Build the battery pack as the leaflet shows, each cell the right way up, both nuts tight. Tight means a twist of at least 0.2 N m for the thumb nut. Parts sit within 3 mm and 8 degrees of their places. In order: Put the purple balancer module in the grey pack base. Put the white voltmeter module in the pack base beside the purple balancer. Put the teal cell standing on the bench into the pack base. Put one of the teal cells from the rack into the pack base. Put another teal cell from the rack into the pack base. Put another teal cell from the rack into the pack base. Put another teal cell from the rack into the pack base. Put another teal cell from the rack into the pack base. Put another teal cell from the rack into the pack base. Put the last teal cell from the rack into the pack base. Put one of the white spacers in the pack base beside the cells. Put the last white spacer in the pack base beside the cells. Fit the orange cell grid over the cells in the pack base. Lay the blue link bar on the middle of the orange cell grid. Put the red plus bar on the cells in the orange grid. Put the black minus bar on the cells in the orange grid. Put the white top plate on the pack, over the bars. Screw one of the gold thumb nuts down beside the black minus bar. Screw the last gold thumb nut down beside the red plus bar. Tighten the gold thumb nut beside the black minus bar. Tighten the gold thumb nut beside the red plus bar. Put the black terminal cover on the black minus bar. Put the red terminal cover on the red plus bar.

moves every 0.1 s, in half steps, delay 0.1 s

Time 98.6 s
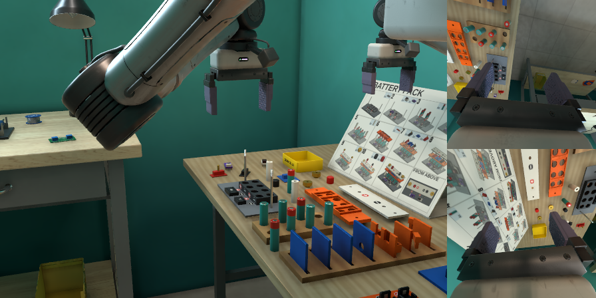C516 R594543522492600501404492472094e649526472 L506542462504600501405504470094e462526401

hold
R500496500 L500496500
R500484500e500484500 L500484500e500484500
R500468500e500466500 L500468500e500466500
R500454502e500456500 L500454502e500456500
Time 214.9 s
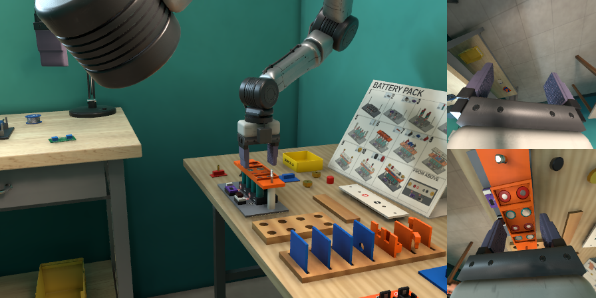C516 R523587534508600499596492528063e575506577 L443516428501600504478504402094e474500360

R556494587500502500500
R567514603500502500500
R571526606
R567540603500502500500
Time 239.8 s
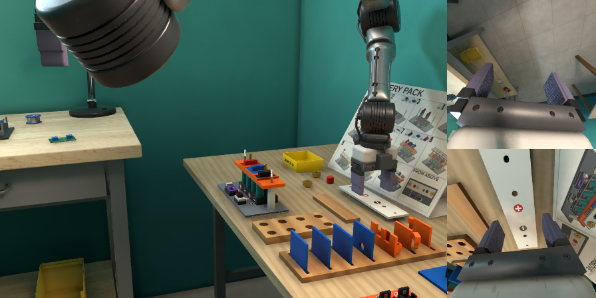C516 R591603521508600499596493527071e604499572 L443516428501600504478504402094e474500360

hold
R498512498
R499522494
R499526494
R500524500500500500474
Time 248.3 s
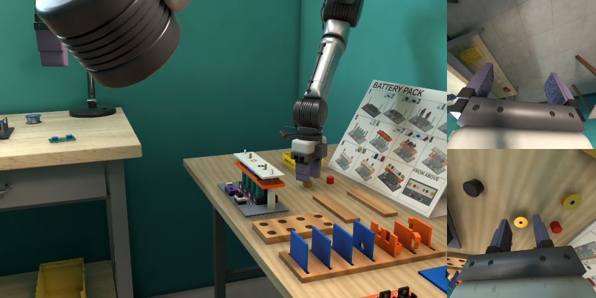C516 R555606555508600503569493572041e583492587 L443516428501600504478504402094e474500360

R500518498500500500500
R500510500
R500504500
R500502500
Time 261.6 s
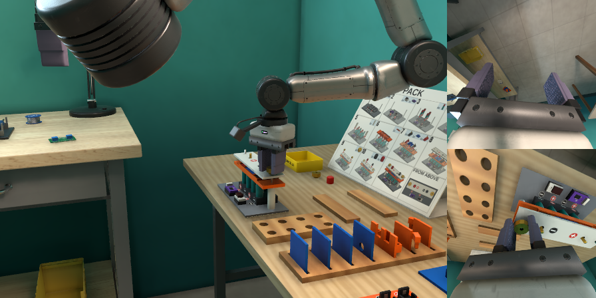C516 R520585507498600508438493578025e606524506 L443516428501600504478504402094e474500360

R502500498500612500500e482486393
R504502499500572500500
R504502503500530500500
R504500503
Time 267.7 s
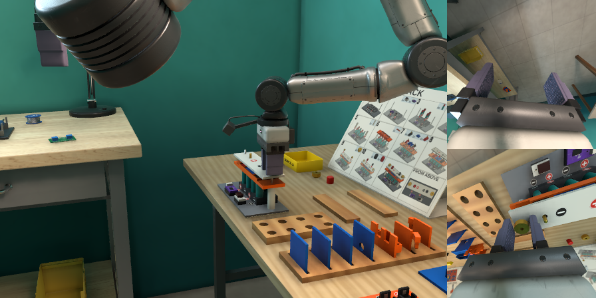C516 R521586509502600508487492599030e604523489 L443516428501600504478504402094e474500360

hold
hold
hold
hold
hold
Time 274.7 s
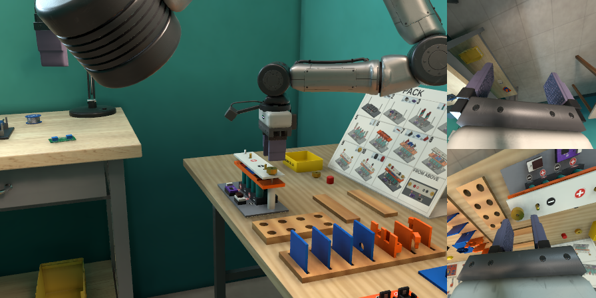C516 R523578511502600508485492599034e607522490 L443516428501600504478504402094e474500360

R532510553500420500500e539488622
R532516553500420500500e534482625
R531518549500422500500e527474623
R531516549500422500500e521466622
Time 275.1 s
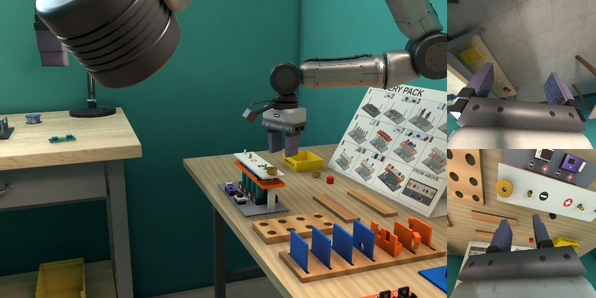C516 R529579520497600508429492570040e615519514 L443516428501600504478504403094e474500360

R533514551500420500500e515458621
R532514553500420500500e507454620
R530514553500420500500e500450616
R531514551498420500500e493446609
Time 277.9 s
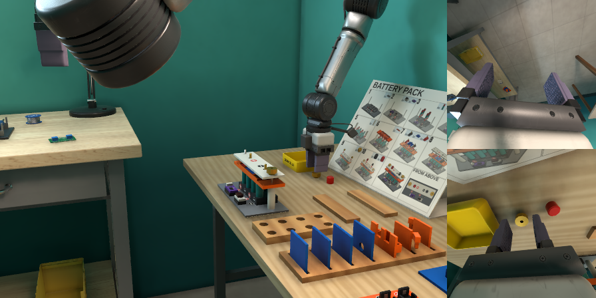C516 R570605565498600492527493404040e598487584 L443516428501600504478504402094e474500360

R498516500
R500510500
hold
hold
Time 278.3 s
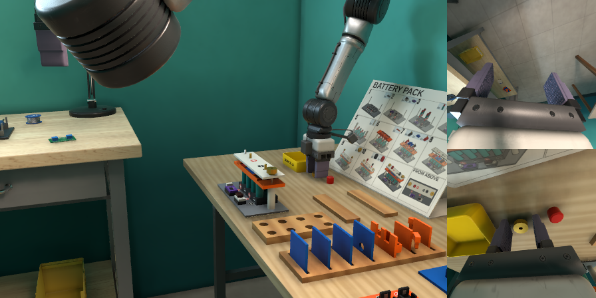C516 R570609565498600492528493404037e598490583 L443516428501600504478504402094e474500360

hold
hold
hold
hold
R500488500
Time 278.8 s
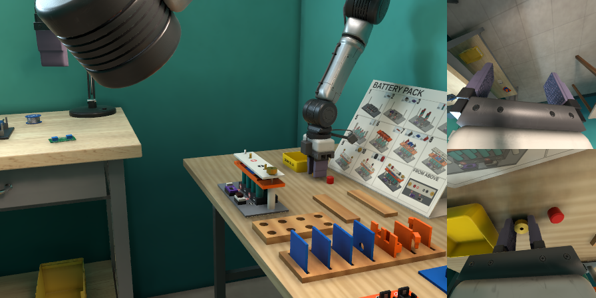C516 R570609565498600492528493404025e598490583 L443516428501600504478504402094e474500360

R498474500500498500500
R490456498500486500500
R481446492500470500500
R467446490500448500500
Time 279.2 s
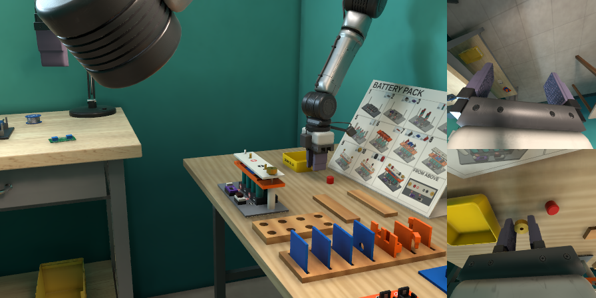C516 R569602565499600492535493406025e598485585 L443516428501600504478504402094e474500360

R454454485500432500500
R449464482500422498500
R451470482500420498500
R452474482498420500500
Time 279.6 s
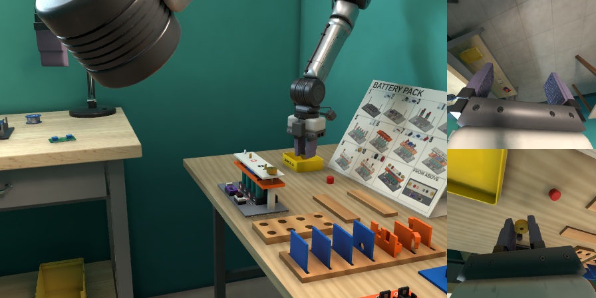C516 R561594565503600493571493430025e591479591 L443516428501600504478504402094e474500360

R451474482498420500500
R447474479500420500500
R445476481500420500500
R447476481500420500500
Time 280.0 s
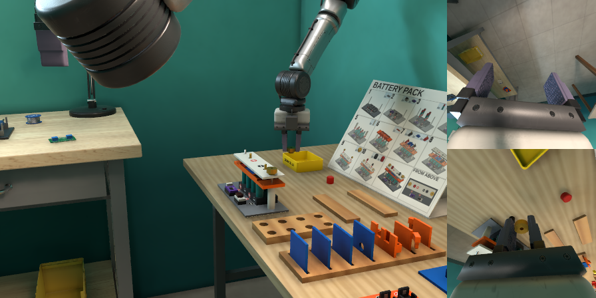C516 R548587564507600496599492489025e584478594 L443516428501600504478504402094e474500360

R449474482500420500500
R449472480500420500500
R449474482500420500500
R449476482498420500500
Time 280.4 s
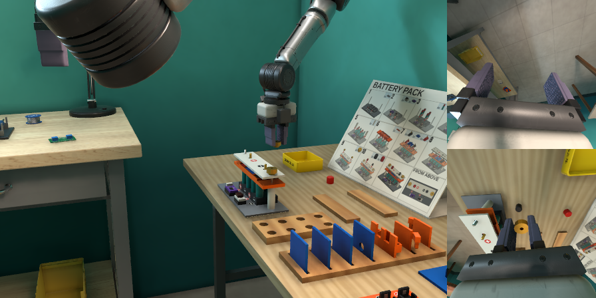C516 R534582562508600501588492546025e578479595 L443516428501600504478504402094e474500360

R449476482498420500500
R447474479500418502500
R449474480500418502500
R451482482500422500500
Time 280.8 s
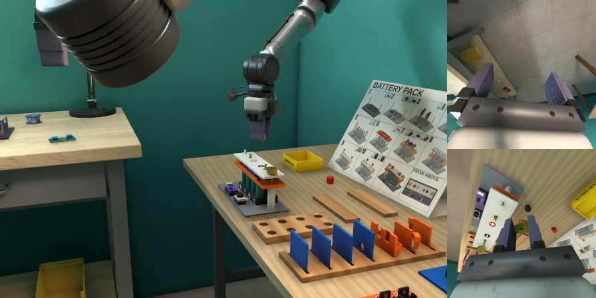C516 R520576558506600505547493588025e571480595 L443516428501600504478504402094e474500360

R454492485500430500500
R466508487500448500500
R477522491500466500500
R491524496500482500500
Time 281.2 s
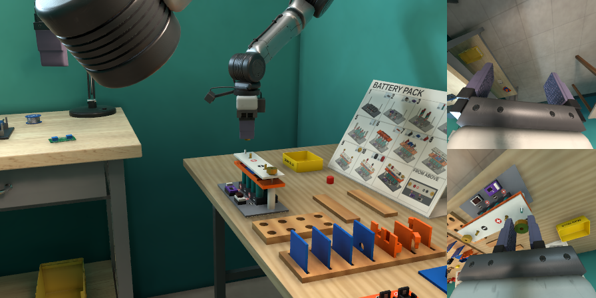C516 R509576554504600507503493600025e564483594 L443516428501600504478504402094e474500360

R496520501
R502514502
R502510500
hold
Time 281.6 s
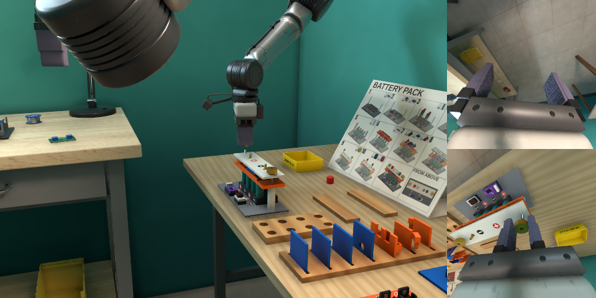C516 R508580553503600507498493600025e562486593 L443516428501600504478504402094e474500360

R500500500
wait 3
R500506502
R500510502
R500512500
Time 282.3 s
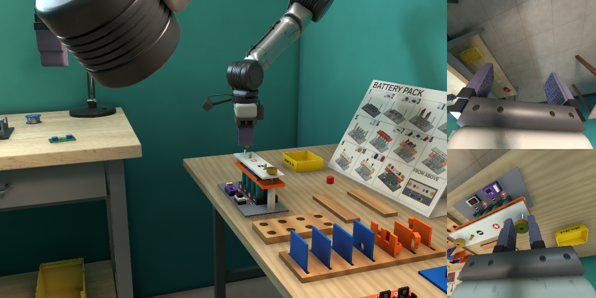C516 R508581553503600507498493600025e562486592 L443516428501600504478504402094e474500360

R500512500
R500512502
R500512502
R500514500
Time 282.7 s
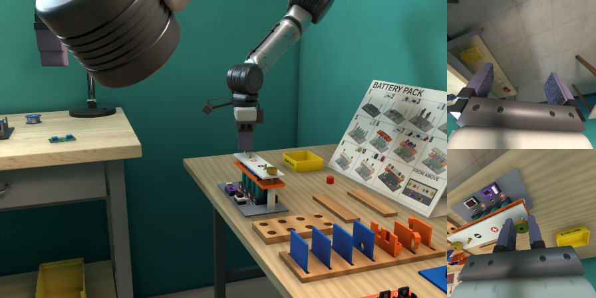C516 R508583554503600507498493600025e562488592 L443516428501600504478504402094e474500360

R500508500
R500500500
hold
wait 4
R500502500500548500500
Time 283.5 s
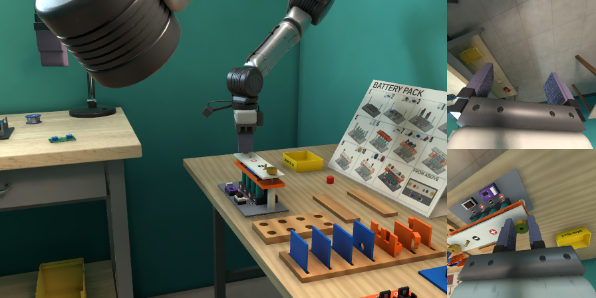C516 R508585554503600507498493600025e561488591 L443516428501600504478504402094e474500360

R500502500500596500500
R500502500500616500500
R500502500500616500500
R500502500500616500500
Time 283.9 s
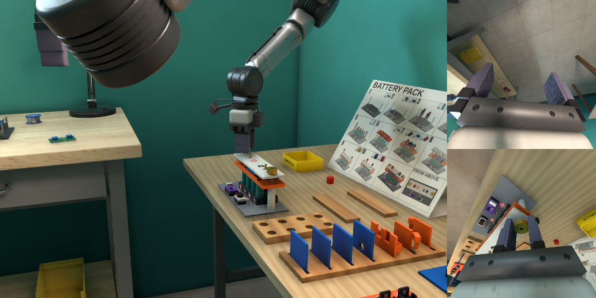C516 R510585555506600505541493591025e564490590 L443516428501600504478504403094e474500360

R502502500500618500500
R502502500500618500500
R502502500500618500500
R500502500500618500500
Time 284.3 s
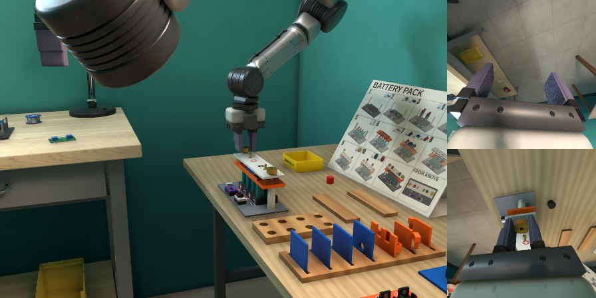C516 R515585555508600498598493518025e570494587 L443516428501600504478504402094e474500360

R500502500500618500500
R500502498500618500500
R500504498500618500500
R500504498500616500500e536534464
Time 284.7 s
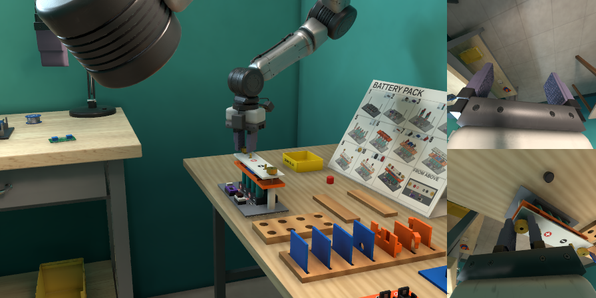C516 R518585551504600493577493437025e575499583 L443516428501600504478504402094e474500360

R500502498500618500500
R500502498500618500500
R500502498500616500500
R500502498500618500500
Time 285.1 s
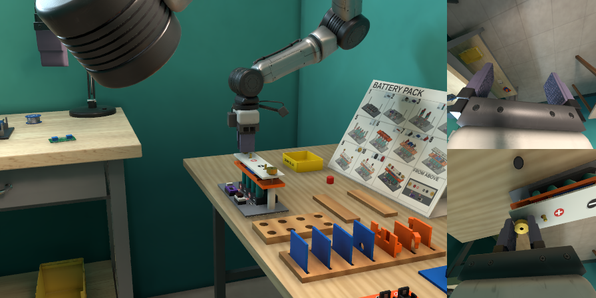C516 R516585546497600492503493400025e583506575 L443516428501600504478504402094e474500360

R500502500500618500500
R500502500500616500500
R500502500500618500500
R500502500500618500500
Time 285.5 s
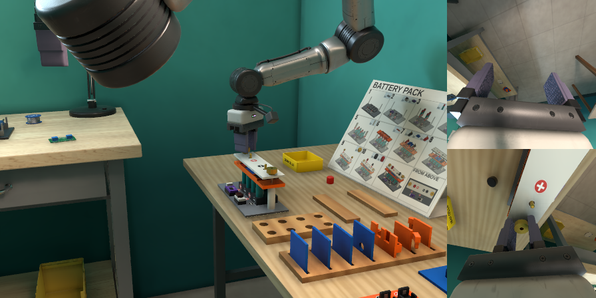C516 R512585544492600497426493433025e589514563 L443516428501600504478504402094e474500360

R500502500500616500500
R500504500500616500500
R500504500500616500500
R500502500500618500500
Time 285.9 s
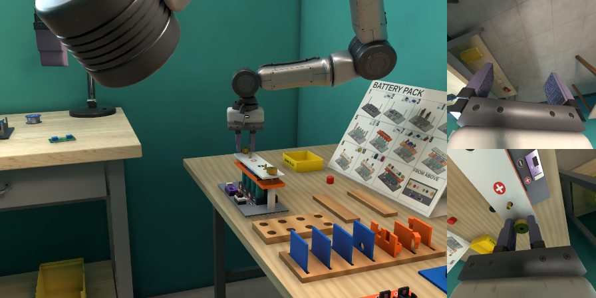C516 R508585546493600504401493512025e592523544 L443516428501600504478504402094e474500360

R500502502500618500500e481532398
R498502502500616500500
R498502502500616500515
R500502502500616500509e456518404
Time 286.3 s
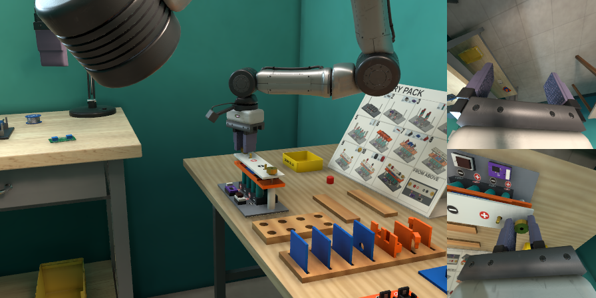C516 R506585551499600508445493584025e588531522 L443516428501600504478504402094e474500360

R500504502500608500500
R500504502500568500500
R498500500500526500500
hold
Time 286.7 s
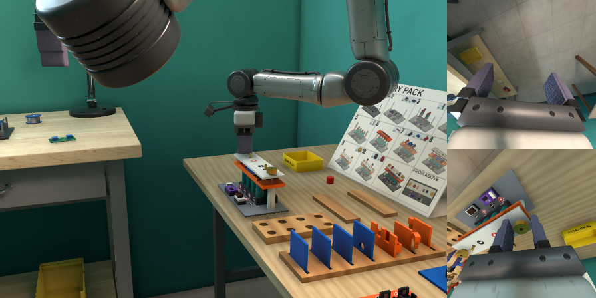C516 R509586554504600506514493599034e580533505 L443516428501600504478504402094e474500360

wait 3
R500500500
hold
hold
R500500500500452500500e527496540
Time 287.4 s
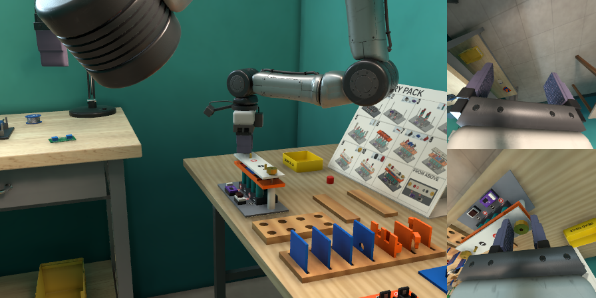C516 R509585555505600507516493599034e579533505 L443516428501600504478504402094e474500360

R500500500500406500500
R504500503500388500500e550484598
R502500498500384500500
R500500498500384500500
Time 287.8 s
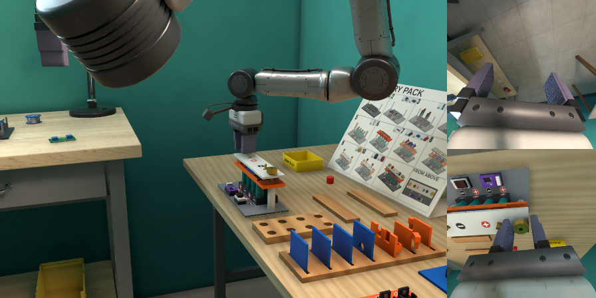C516 R507585552500600509453492588034e586532518 L443516428501600504478504403094e474500360

R502500500498384500500e525470603
R502500502498386500500
R502500502498386500500
R500500498498386500500e499460598
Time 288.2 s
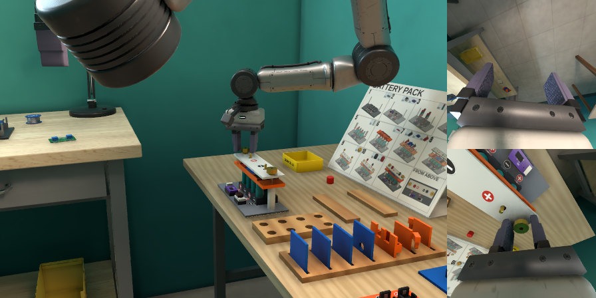C516 R507585547494600506403493523034e592526539 L443516428501600504478504402094e474500360

R498498500498386502500
R498498502500384502500
R500498500500386500500
R500498498500386500500
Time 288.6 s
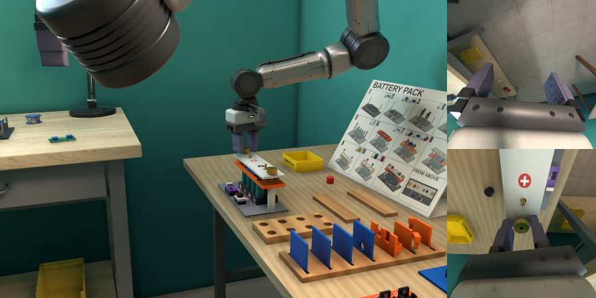C516 R511585545492600499419493442034e590517558 L443516428501600504478504402094e474500360

R498498500498386500500
R500500502498386500500
R500500500500386500500
R500500500500386500500
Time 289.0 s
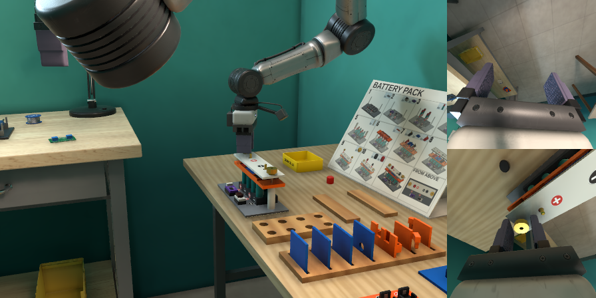C516 R516585546496600493490493401034e584508572 L443516428501600504478504402094e474500360

R498500500500386500500
R500500502500386500500
R500500500500386500500
R500500500500386500500
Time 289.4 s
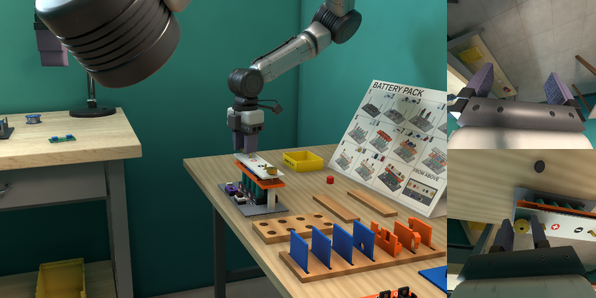C516 R518585550502600493567493427034e577501581 L443516428501600504478504402094e474500360

R500500500500386500500
R500500500500384498500
R500500500500386498500
R500500498498386500500
